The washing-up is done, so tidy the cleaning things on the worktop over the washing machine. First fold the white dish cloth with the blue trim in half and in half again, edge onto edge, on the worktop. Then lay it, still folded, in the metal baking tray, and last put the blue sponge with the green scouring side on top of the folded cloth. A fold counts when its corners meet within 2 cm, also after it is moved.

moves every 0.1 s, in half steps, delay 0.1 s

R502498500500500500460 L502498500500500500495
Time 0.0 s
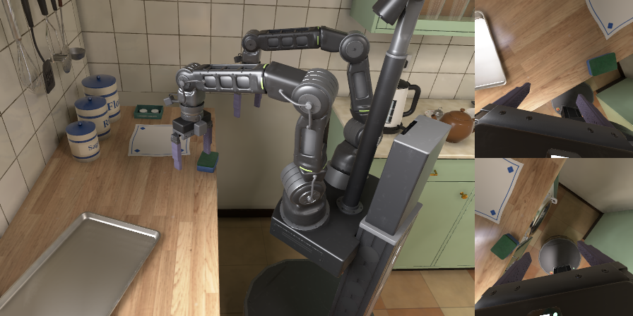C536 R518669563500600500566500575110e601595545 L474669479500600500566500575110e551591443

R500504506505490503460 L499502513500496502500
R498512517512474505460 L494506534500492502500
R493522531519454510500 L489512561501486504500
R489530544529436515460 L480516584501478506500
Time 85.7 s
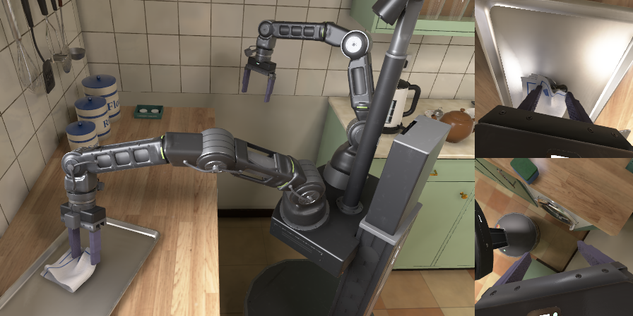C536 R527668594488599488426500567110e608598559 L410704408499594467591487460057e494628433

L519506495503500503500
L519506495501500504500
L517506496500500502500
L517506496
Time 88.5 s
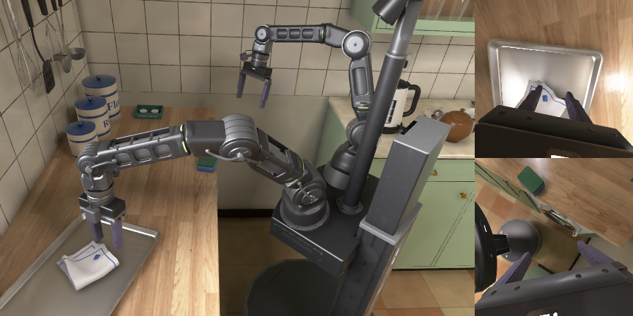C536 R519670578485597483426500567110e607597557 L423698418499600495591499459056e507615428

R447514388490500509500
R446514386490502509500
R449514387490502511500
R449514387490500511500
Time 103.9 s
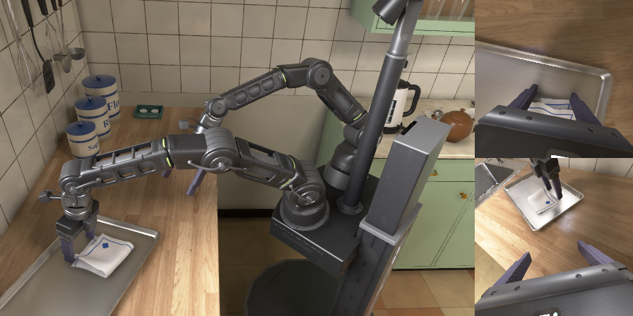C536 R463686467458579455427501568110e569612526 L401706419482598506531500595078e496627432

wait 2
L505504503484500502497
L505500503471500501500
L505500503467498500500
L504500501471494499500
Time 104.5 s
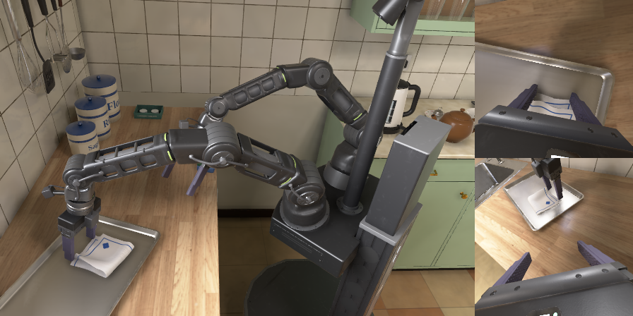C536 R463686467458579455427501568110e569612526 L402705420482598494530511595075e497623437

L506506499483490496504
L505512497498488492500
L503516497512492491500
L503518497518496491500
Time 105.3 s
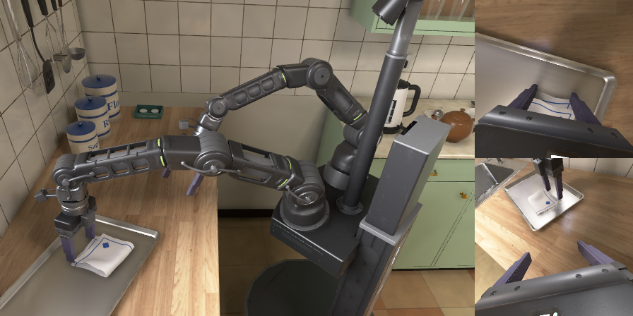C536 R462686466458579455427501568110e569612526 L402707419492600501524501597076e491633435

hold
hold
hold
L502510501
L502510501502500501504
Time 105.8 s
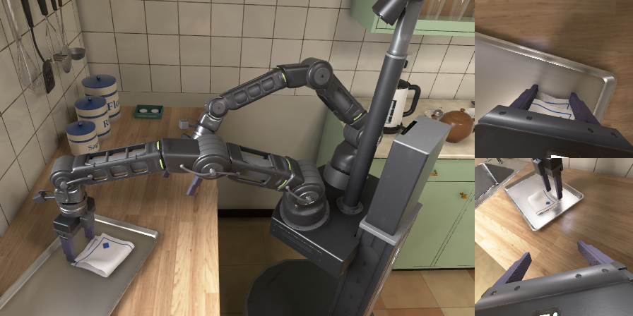C536 R463686467458579455427501568110e569612526 L402707419492600502524500597075e491634434

hold
hold
L504512501
hold
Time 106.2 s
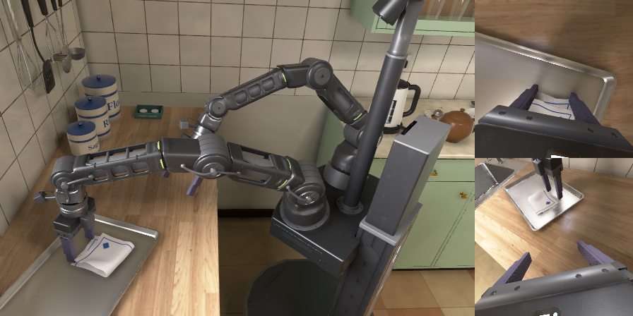C536 R463686466458579455427501568110e568612526 L402707419491600502524500597075e491633434

hold
L504512501501500498505
L505512503501502498500
L505512503500502500504
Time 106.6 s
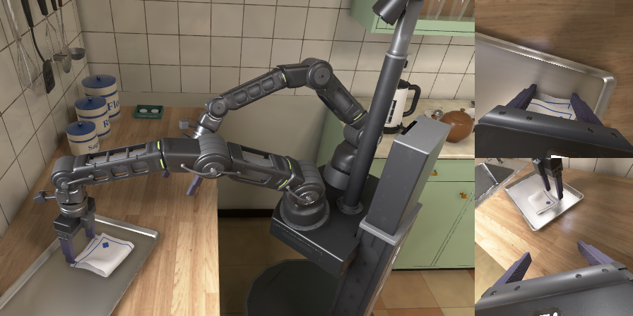C536 R463686467458579455427501568110e568612526 L402707419491600502524500597083e491633434

L505512505502502500500
L505512505502504500505
L506512507
L506512507
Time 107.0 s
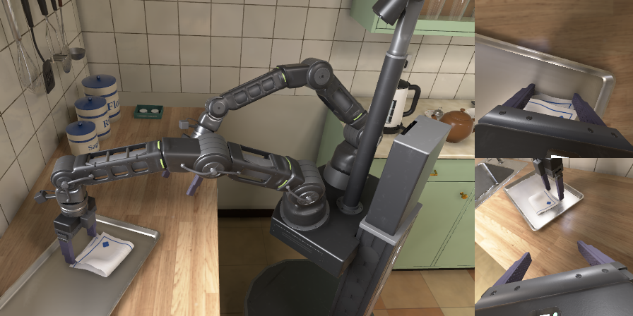C536 R463686466458579455427501568110e568612526 L402707420491600502526500597091e491633434

L506512507502502500500
L506512509
hold
L505512505501502498500
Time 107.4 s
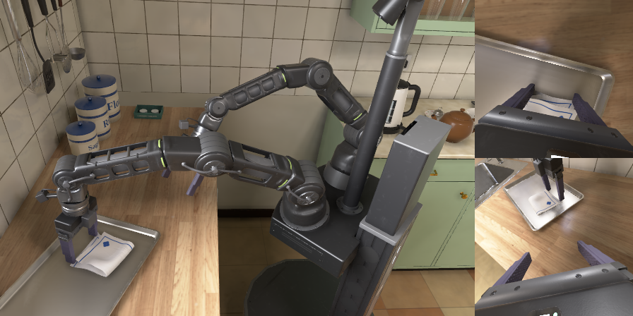C536 R463686466458579455427501568110e568612526 L403707420491600502527500596091e492631434

hold
hold
L505502503485502512500
L505492505469502522492
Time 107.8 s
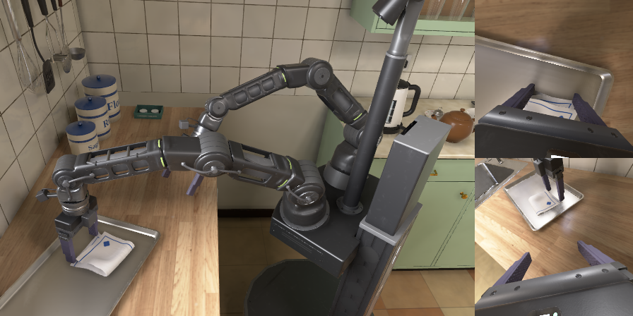C536 R463686467458579455427501568110e568612526 L403707420492600502527500596091e491632435

L508490506462498522500
L510494506460490514490
L512500505469480508500
L513508503482472502489
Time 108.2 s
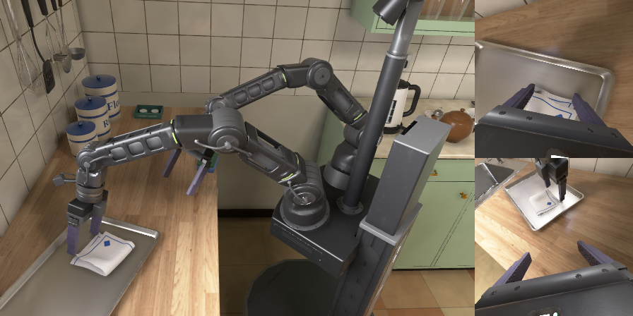C536 R463686467458579455427501568110e568612526 L404703422478595476521529593083e501616443

L512512497498468500500
L512518497514470498500
L510522498524480498500
L506522499527490499500
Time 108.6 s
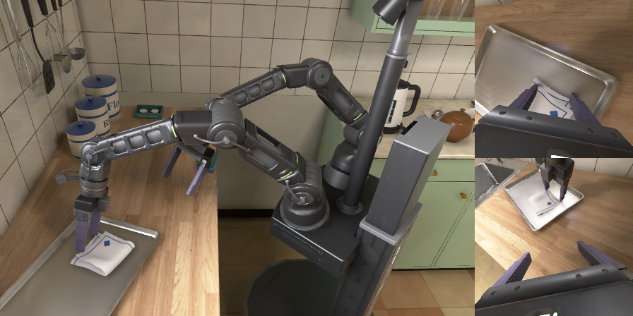C536 R463686466458579455427501568110e568612526 L406703422483595474503527596076e499617443

L504520501525496500500
L502516501519500501505
L502512501511500501500
hold
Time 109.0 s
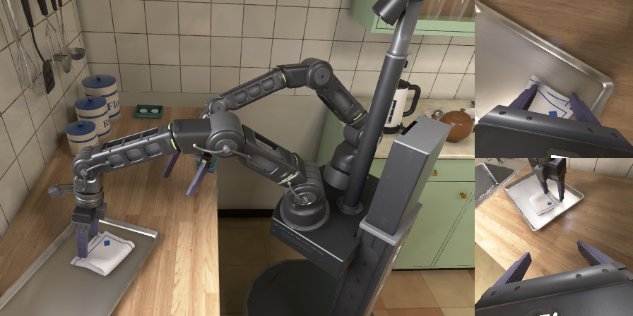C536 R463686466458579455427501568110e568612526 L406706421484598493499507600077e499620437

hold
hold
hold
L502508501498500499506
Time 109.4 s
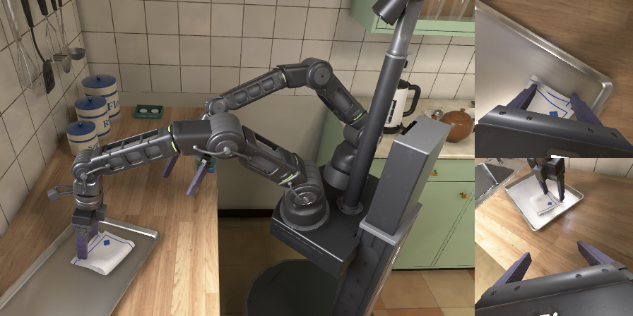C536 R463686467458579455427501568110e569612526 L406706421484599494498506600081e499620437

L502508500498504499500
L501508498498508500506
L501508496498508500500
L502508493498506499505
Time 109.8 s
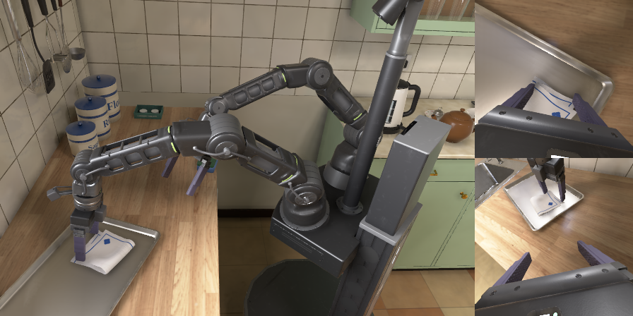C536 R463686467458579455427501568110e568612526 L406706421483599496503505600092e499620437

L502508491498506499500
L500508494498508499500
L500508494498508499500
L502508493498506500500
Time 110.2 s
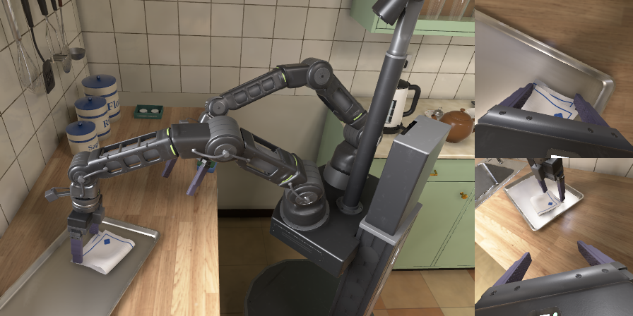C536 R463686467458579455427501568110e569612526 L405706420484599497508504600097e498622436

hold
L505506495
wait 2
L503498497
L504490499496504499490
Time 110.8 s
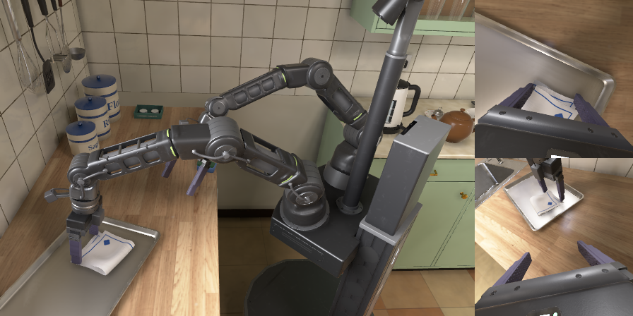C536 R463686466458579455427501568110e569612526 L405706420484599498509504600097e498621435

L506484507498520500490
L508480516500538502490
L513488526502548501460
L513498534504554501460
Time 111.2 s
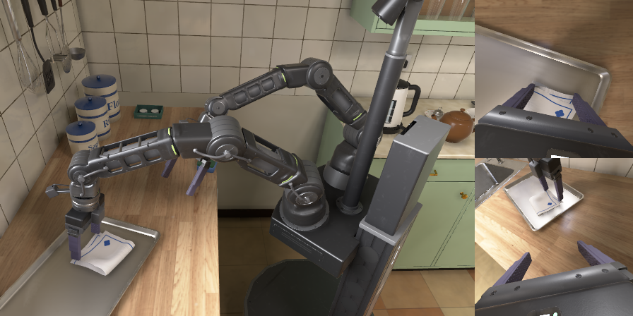C536 R462686466458579455427501568110e569612526 L406704421483599500524504597087e500620435

L515504535504556501463
L515502535505554503500
L514500531505550503500
L513500528502544501500
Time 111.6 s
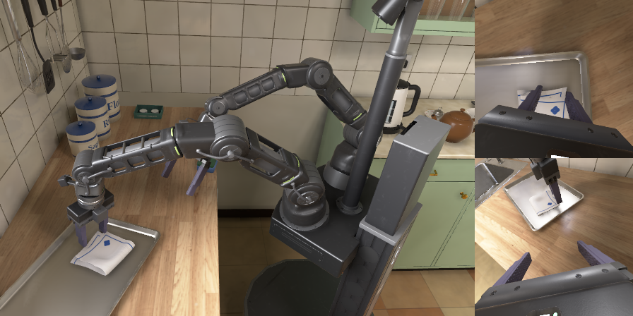C536 R462686467458579455427501568110e569612526 L408704428484598510561502579051e502618433

L509500518502526500500
hold
hold
L504498499
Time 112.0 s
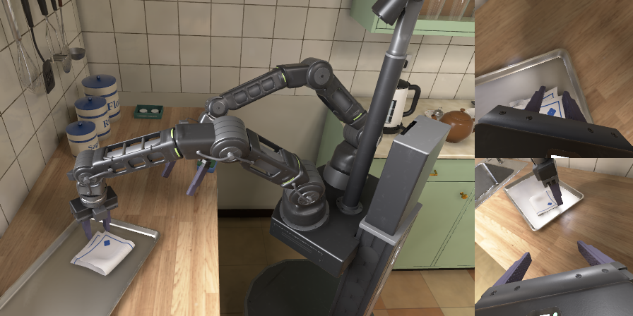C536 R462686466458579455427501568110e569612526 L410704432486598514576501565041e502619432

hold
hold
L502502501
L502508501502500501500
L502510501
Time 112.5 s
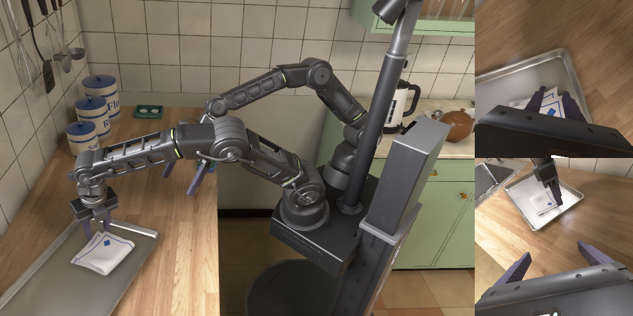C536 R462686466458579455427501568110e569612526 L410705433486598515576501565041e502619432

L502508500
L502506501
L504508501
hold
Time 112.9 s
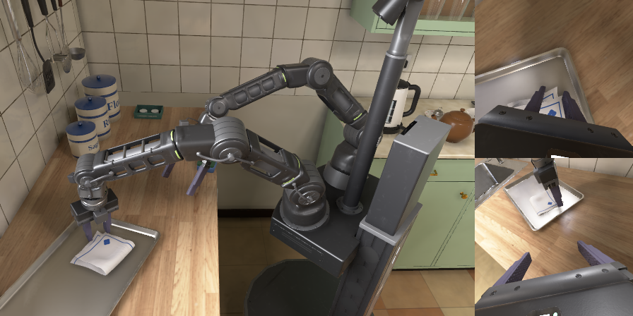C536 R463686467458579455427501568110e569612526 L410706433485598515576501565041e501619432

hold
hold
L502508501500490498500
L500508500500480498500
L498508500500476500500
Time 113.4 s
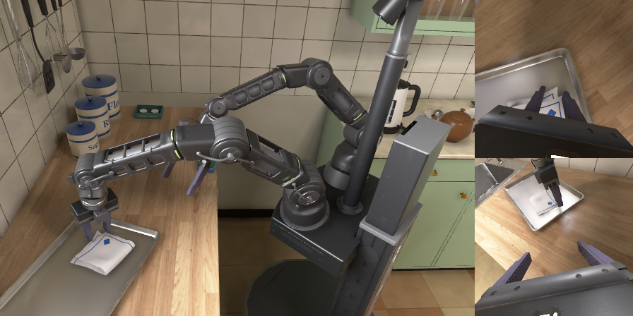C536 R463686466458579455427501568110e568612526 L409706433485598514572501569041e501619432

L499508502500476500500
L500508500500476500500
L500508500500476500500
L500508500500478500500
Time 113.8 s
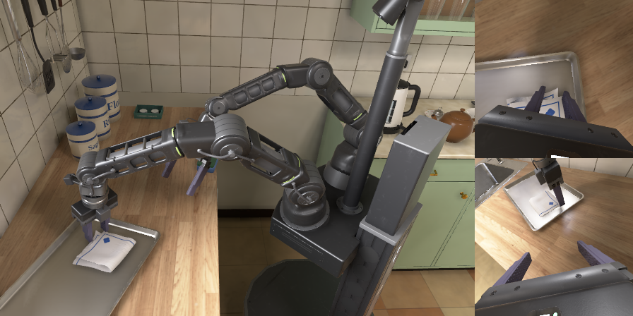C536 R463686467458579455427501568110e568612526 L408706433482598511557501582041e502618434

L500508500500478500500
L500508502500486498500
L502508501
hold
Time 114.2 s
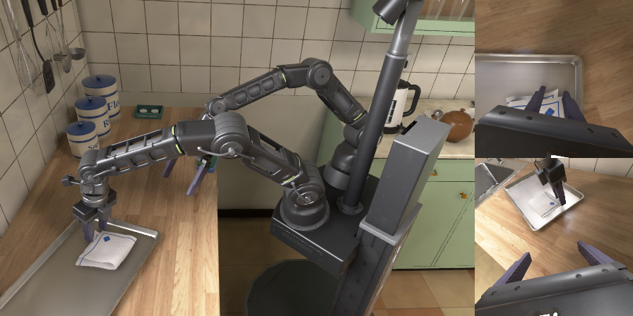C536 R463686466458579455427501568110e568612526 L408706433482598509549501587041e502617434

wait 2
L504498501
L504490501502502500490
L505482503502514501500
L505478505500528502500
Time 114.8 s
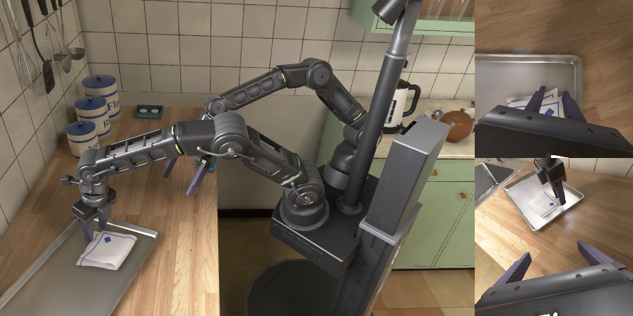C536 R462686467458579455427501568110e569612526 L408705433483598510551500586041e502617434

L506484507500538500500
L506492507500544500500
L508498508500546500500
L509498510500546500500
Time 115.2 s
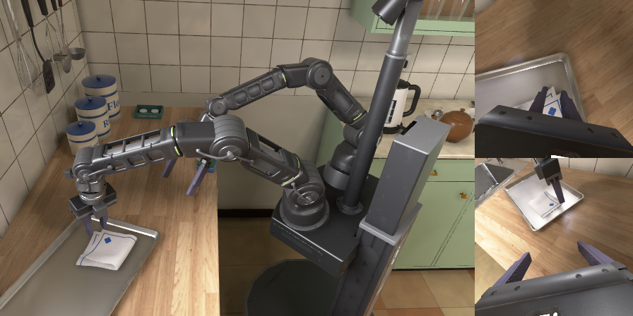C536 R462686466458579455427501568110e569612526 L409703434487598516577500564031e501619433

L509498510502546500500
L506498509502546500500
L506498509500542500500
L506500507500534500500
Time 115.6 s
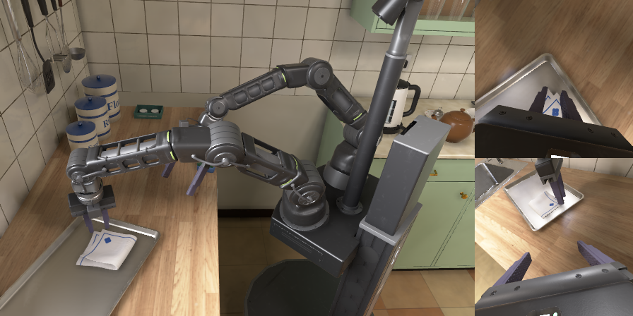C536 R462686466458579455427501568110e569612526 L410703436493598520593499538031e499622432

L505498505500520500500
hold
hold
L502498500500500502500
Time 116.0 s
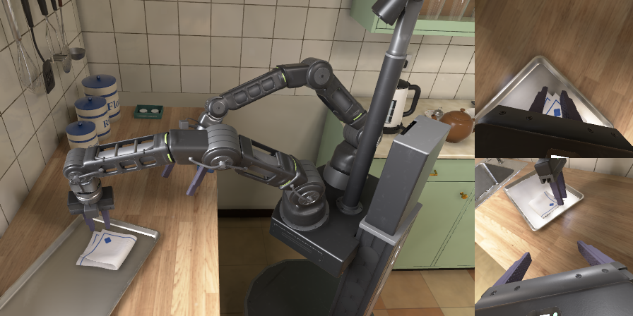C536 R462686466458579455427501568110e569612526 L410703437496598520597499526031e497624432

hold
hold
L511498501502518500503
L519498501502536500500
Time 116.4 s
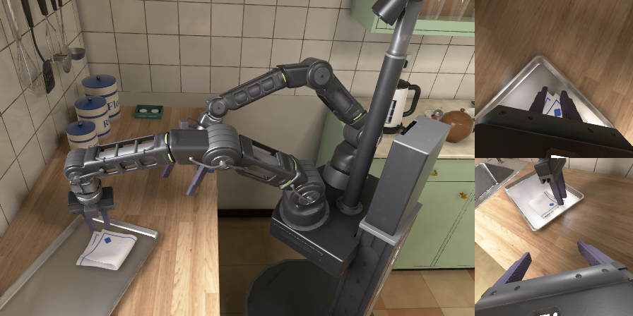C536 R462686466458579455427501568110e569612526 L411703437495598521597500524031e498624432

L523500500502542501500
L523500500502544501500
L520498499502536500500
L515498502502524500500
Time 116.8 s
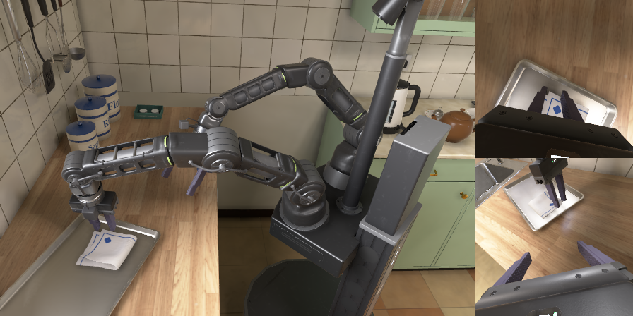C536 R463686466458579455427501568110e569612526 L415704437502597523600500492034e497625430

L513502503502520500500e494502510
L511504501500516500500e492498525
L506506500500508500500e493500520
L504508499e494506508
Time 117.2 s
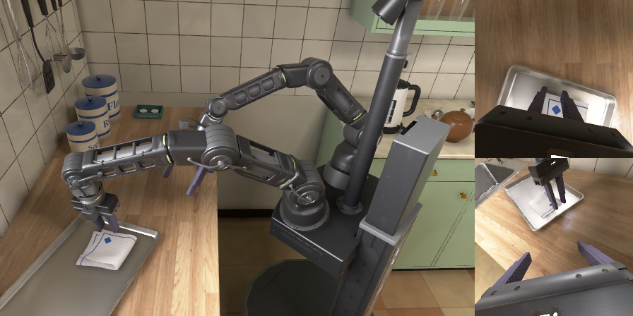C536 R462686467458579455427501568110e569612526 L417704437506597523598500479034e496625433

L502512500
L502512501500500500490
hold
hold
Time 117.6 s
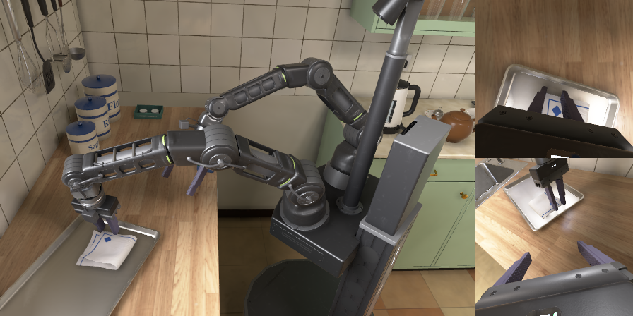C536 R463686466458579455427501568110e569612526 L417706437506597523598500478034e495626434

hold
hold
hold
L504508499500500500490
L510508498500500500490
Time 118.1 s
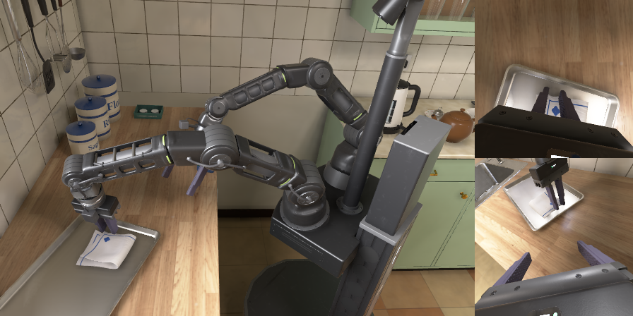C536 R463686467458579455427501568110e568612526 L417706437506597523598499478017e495626434

L514506498500500500491
L516506498
L518506498500500500492
L516506496500500500494
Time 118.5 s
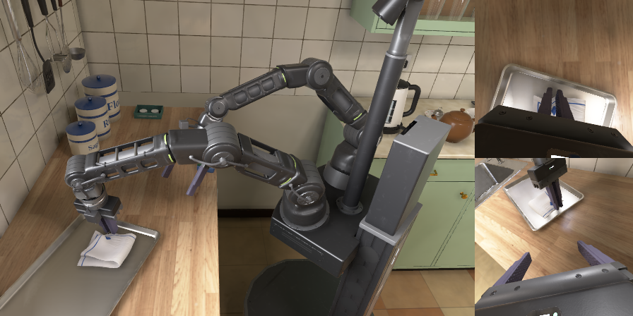C536 R463686467458579455427501568110e568612526 L419706437506597523598499478007e497624433

L514506497
L512506497
hold
L508506500
